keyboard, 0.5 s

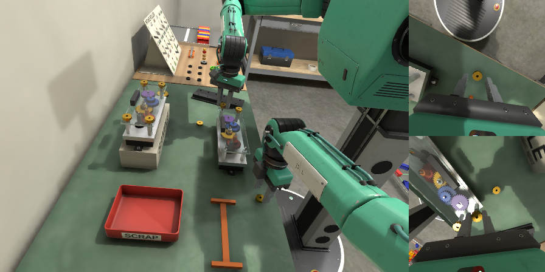R 118 441 762, 0 100 0, -88 0 47, 25. L 218 513 420, 1 100 0, 28 0 -96, 42. Base. Camera 552, 6 62 78, 99 -10 0

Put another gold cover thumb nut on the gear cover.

R> a1 f6 x25
